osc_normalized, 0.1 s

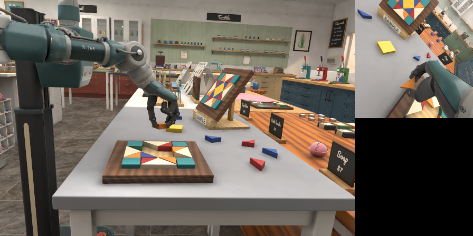R 404 -268 73, 0 1 -100, 94 33 1, 25, tips 15 25 124, 25 66 126, 6 64 125, -10 42 56, -22 41 51. Base. Camera 387 -1028 261, 8 97 -22, 100 -7 5

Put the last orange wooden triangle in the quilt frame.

[-0.055, -0.147, -0.003, 0.007, -0.002, -0.224, 0.79, 0.000, 0.000, 0.000, 0.000, 0.000, 0.000, 0.000, 0.000, 0.000, 0.000, 0.000, 0.000, 0.000, 0.000, 0.000, 0.000, 0.000, 0.000]
